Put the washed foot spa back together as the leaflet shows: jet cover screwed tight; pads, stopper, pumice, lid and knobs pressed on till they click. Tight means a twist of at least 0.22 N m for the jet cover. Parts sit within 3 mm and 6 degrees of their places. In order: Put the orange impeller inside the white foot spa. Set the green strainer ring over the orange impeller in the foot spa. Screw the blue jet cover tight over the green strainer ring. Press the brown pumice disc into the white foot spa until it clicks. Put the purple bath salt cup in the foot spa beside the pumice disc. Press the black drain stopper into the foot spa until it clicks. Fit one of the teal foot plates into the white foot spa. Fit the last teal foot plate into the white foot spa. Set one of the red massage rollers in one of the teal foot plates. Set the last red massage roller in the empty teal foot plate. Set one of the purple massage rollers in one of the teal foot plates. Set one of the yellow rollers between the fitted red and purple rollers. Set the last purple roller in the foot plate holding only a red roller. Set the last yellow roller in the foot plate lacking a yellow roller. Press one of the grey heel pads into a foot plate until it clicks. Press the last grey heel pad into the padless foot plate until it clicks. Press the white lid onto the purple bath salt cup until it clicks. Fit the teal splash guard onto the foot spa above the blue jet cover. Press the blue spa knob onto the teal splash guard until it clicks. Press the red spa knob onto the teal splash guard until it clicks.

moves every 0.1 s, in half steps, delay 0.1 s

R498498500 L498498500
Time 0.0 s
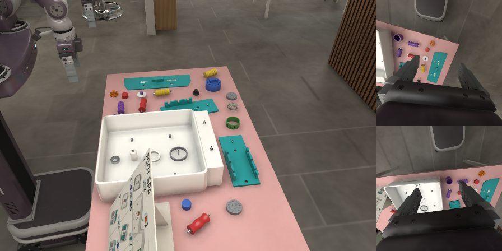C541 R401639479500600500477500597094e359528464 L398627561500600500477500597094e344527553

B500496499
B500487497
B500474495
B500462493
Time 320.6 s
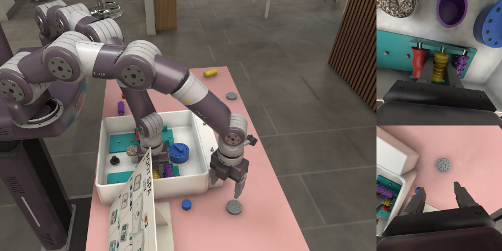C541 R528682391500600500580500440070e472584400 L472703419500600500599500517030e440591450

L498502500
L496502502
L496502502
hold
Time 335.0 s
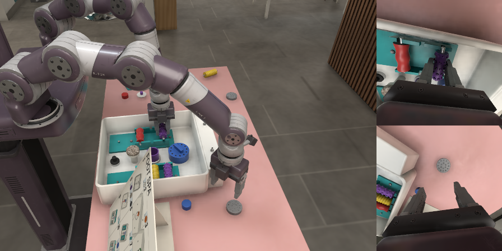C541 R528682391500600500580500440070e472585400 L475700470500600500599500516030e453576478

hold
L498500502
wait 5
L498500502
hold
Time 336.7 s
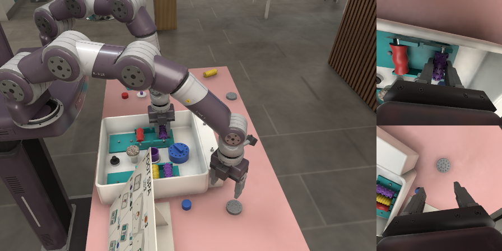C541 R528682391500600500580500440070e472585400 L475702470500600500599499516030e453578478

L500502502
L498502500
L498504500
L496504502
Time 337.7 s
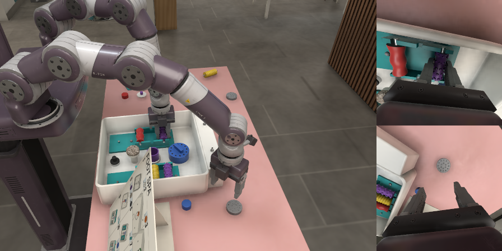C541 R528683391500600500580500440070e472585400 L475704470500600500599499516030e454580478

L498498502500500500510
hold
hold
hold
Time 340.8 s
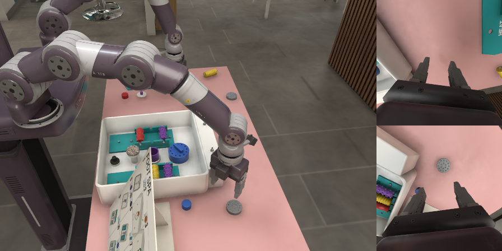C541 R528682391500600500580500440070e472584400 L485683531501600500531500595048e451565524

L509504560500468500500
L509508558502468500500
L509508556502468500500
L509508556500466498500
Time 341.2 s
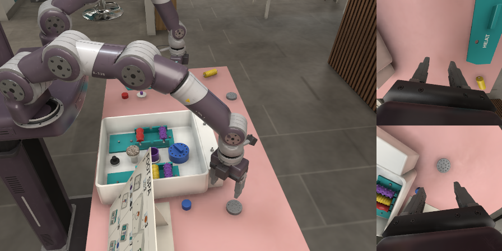C541 R528682391500600500580500440070e472584400 L488685544500600500506500600048e451570532

L509516558500466498500
L509522560502468500500
L511526560502468500500
L515528558502468500500
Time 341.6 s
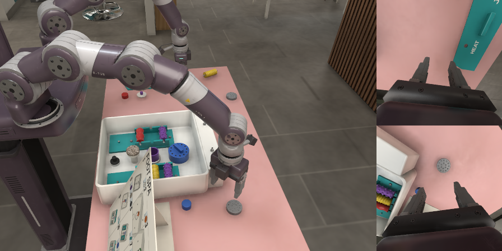C541 R528682391500600500580500440070e472584400 L490688556500600500483500599048e451575538

L515528554502468498500
L513528550500468498500
L511524544500472498500
L509522538502478500500
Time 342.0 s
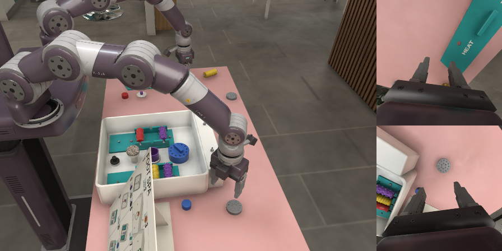C541 R528682391500600500580500440070e472584400 L493696570500600500457500590048e451589546

L507514526502484500500
L504508516502490498500
L502502508502496498500
hold
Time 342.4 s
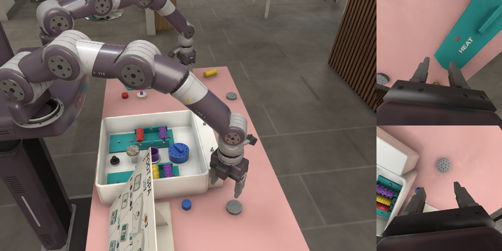C541 R528682391500600500580500440070e472584400 L495699575500600501447500585048e451595548

hold
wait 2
L498498498
L498498496
hold
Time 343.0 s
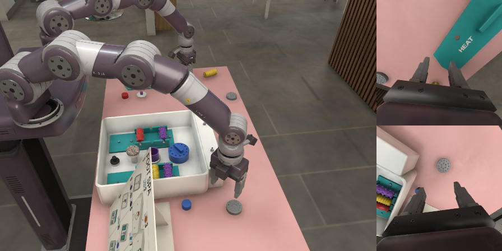C541 R528682391500600500580500440070e472584400 L495699575500600501447499585048e451594547

hold
hold
hold
R494498498 B501501500
R492498496 B503501500
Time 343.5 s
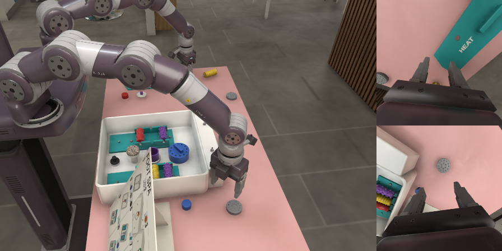C541 R528682391500600500580500440070e472584400 L495699575500600501447499585048e452594548

R490498494 B504502500
R488500494 B505503500
R486498492 B507503500
R484496490 B508503500
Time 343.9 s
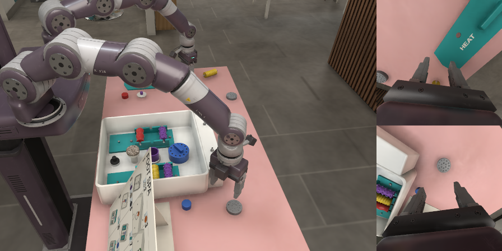C541 R528682391500600500580500440070e473583400 L497699576500600501447499585048e454594549

R482498490 B509504500
R480498488 B510505500
R476498486 B511506500
R476498486 B512506500
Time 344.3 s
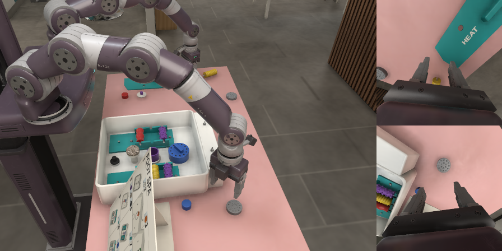C541 R528682391500600500580500440070e476580401 L501699579500600501447499585048e458594552

R474500485 B513506500
R474498483 B513506500
R472498481 B514507500
R472498481 B514507500
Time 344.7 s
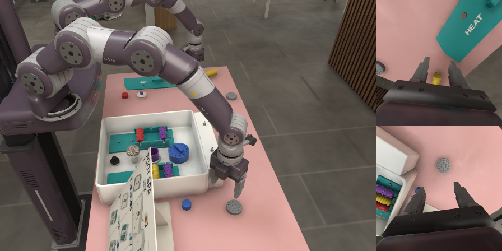C541 R528683391500600500580500440070e479577403 L507699582500600501447499585048e463594555

R472496483 B514507500
R470498483 B514507501
R470498481 B515507501
R470498481 B515507500
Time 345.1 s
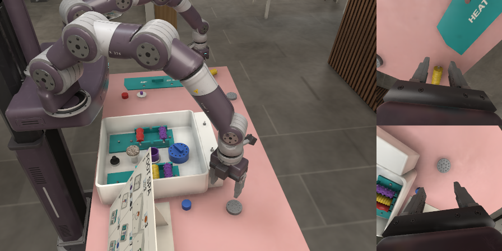C541 R528682391500600500580500440070e482574404 L513699587500600501447499585048e469594559

R472498481 B514507500
R472500483 B514506500
R472498483 B514506500
R476498483 B513506500
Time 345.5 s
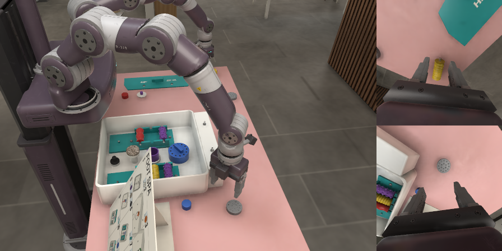C541 R528682391500600500580500440070e486571405 L519699591500600501447499585048e475594563

R478498486 B512506500
R476498485 B511505500
R478498486 B510505500
R480498488 L498496498 B509505500
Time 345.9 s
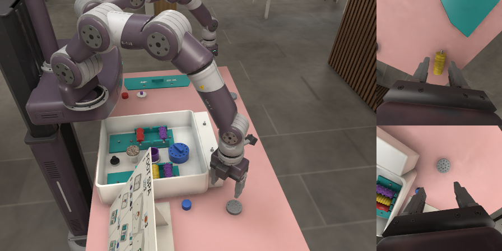C541 R528682391500600500580500440070e488570406 L523699593500600501447499585048e478594566

R484498490 B508504500
R486498492 B507503500
R488500494 B506503500
R490498494 B505502500
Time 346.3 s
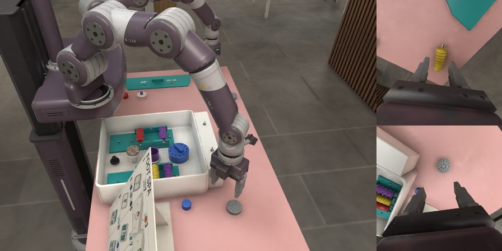C541 R528682391500600500580500440070e490569407 L526699596500600501447499585048e482594568

R492498496
B501501500
hold
hold
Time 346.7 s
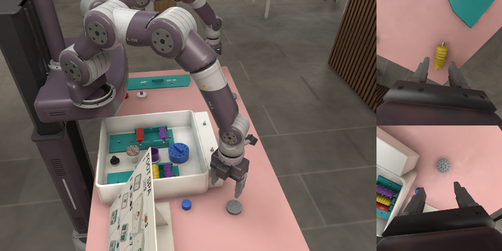C541 R528682391500600500580500440070e490569407 L527699596500600501447499585048e483594569

hold
hold
R506510502 L498504500
R514522506 L496510500
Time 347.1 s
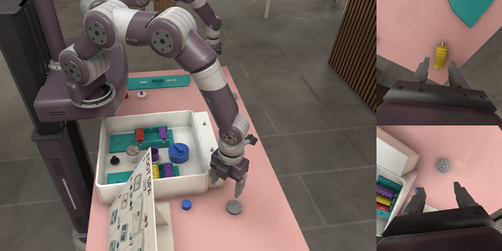C541 R529683391500600500580500440070e491570407 L527699596500600501447499585048e483595569

R518528506 L496512502
R520530506 L496512502500498500500
R518528506 L498512502
R516526504 L496512502
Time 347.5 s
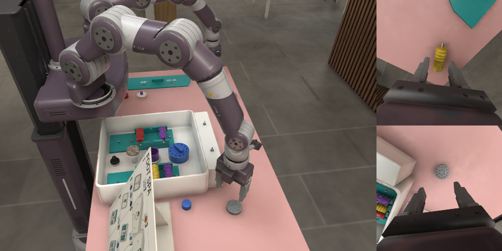C541 R534690393500600500580500440070e495577408 L526703597500600501446499584048e483598569

R516526504 L496512500
R518528506 L498512500
R510524502 L498514500498500500500
R500522500 L498516500
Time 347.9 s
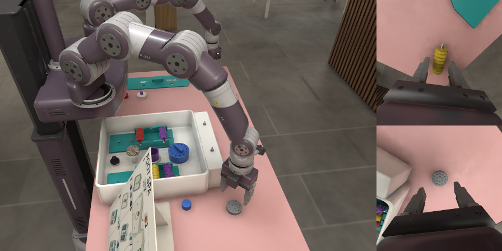C541 R537697394500600500580500440070e497584408 L526706597500600500446500584048e483601569

R496522500 L498512500
R498522500 L496512500
R498524502 L498512500
R498524502 L498514498
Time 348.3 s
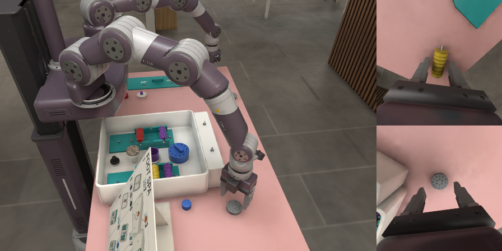C541 R537702394500600500580500440070e498588408 L526709597500600500446500584048e483605570

R496522500 L498514498
R496518500 L500510500
R496512500 L498504500
hold
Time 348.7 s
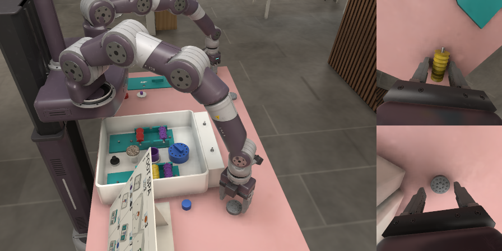C541 R537707394500600500580500440070e499592408 L526712597500600500446500584048e483608569

hold
L498498500
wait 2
R500502500 L498498500500500500496
R502504498
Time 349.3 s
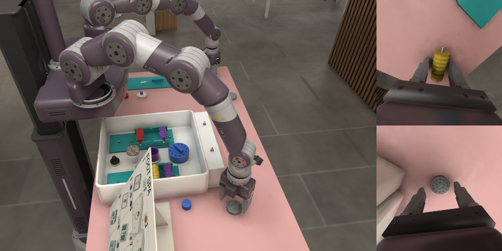C541 R537707394500600500580500440070e499592408 L526712597500600500446500584044e483608569

R502506498 L498498500500500500496
R500506498
R498506498 L498498500500500498496
R498506500
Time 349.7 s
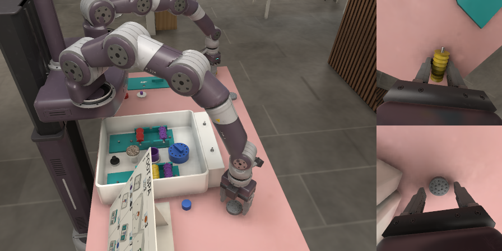C541 R537709394500600500580500440070e499594407 L526712597500600500446500584036e483608570

R498506500 L498498500500500500496
R498508500
R498508500 L498498498500500500496
R500506498
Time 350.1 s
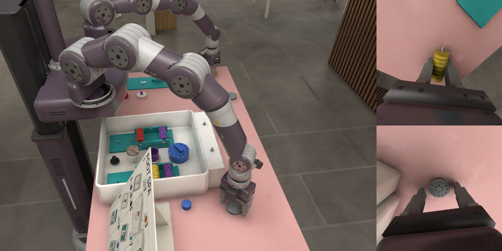C541 R537711394500600500580500440070e499596407 L526712597500600500446500584030e483608570

R500506498 L498498500500500500496
R498506498
R498504500 L496498500500500500496
hold
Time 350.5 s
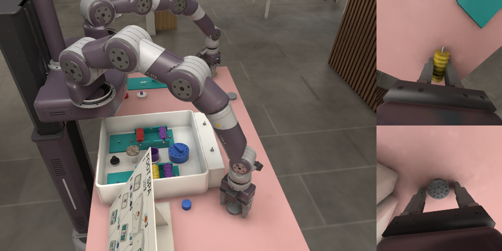C541 R537712393500600500580500440070e500598407 L526712597500600500446500584030e483608570

hold
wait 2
R498498500500500500460
R498498500500500500460
R498498500500500500460
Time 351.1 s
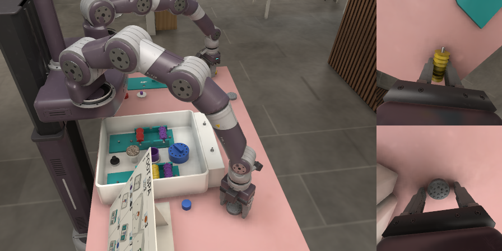C541 R537712393500600500580500440051e500598407 L526712597500600500446500584030e483608570

R498498500500500500490
R498498500500500500490
R498498500500500500490
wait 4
R498496500 L498486498
L496474498
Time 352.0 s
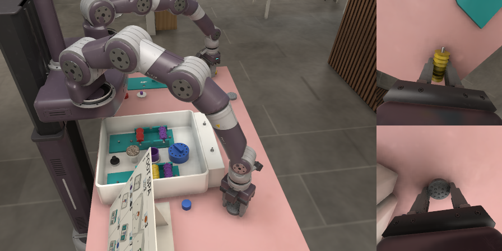C541 R537712393500600500580500440051e500598407 L526712597500600500446500584030e483608570

R498496500 L492460492500502500500
R498494500 L488448484500504500500
R500494500 L483444472500512500500
R500494500 L477450461500518502500
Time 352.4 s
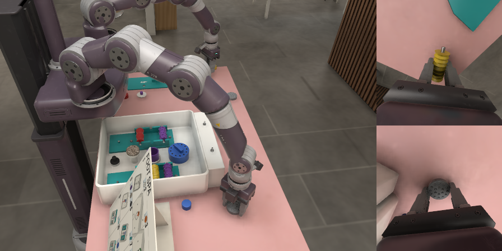C541 R537712394500600500580500440051e500597407 L525703594501600500449500586030e483597569

R498490500 L471460451500524502500
R498488500 L465470447498528502500
R498488500 L465476443498530502500
R498488500 L469478441500530500500
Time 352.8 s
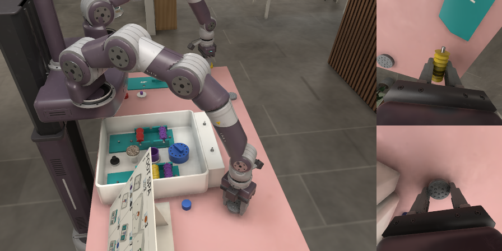C541 R537710394500600500580500440051e499595407 L518694582500600501468500595030e482580563

R498486500 L469476439500532500500
R498484500 L469474439498530502500
R498484500 L467474443498530502500
R498482500 L467476447500530500500
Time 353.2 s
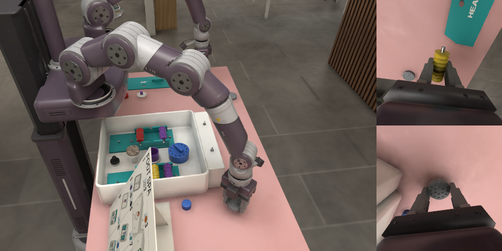C541 R537707393500600500580500440051e499593407 L511689569501600501491499600030e481570556

R498480502 L467476445500530500500
R498482502 L469476443498530502500
R500480500 L467480441498530502500
R498478500 L467486439500532500500
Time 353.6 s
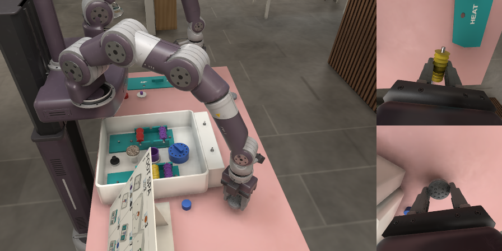C541 R538703394500600500580500440051e499589408 L504684556500600501515499599030e479562548

R496478502 L465490435500532500500
R496476502 L465492433498530500500
R496476502 L467494433498530500500
R498476502502502500500 L471496433498530502500
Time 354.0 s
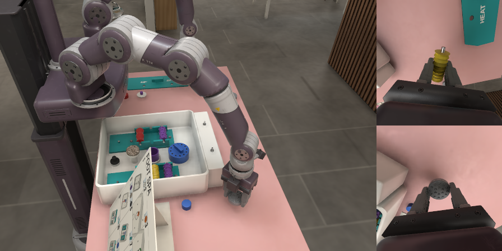C541 R537698394500600500580500440051e498585408 L497683541501600501538499592030e478558538

R498478502 L473496433498530502500
R496476502 L473494433500530500500
R494478504500502500500 L474494431500530500500
R496478504 L472496429498530500500
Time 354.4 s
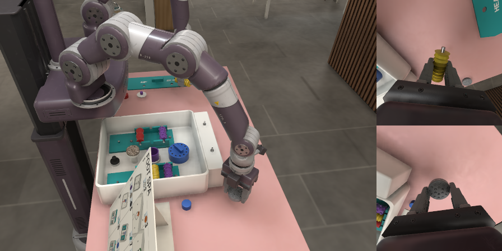C541 R537693394500600501579500439051e497581408 L492682526500600501558499581030e477556526

R496478504500502500500 L474494431498530500500
R496478504 L473494433500530500500
R496478504500502500500 L470494431500530500500
R496480504500504500500 L468494431500530500500
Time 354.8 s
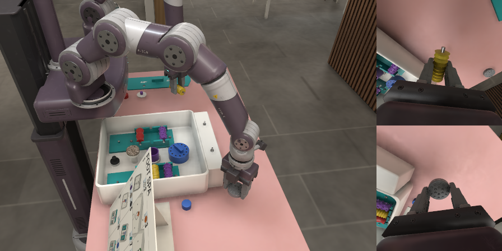C541 R536689395500600501578500438051e496577409 L486681511501600500576499566030e473554514

R494480506 L468494431500530500500
R494480506500502500500 L469494433498530500500
R494482504 L467498435498530500500
R496486504500502500500 L467500435498530500500
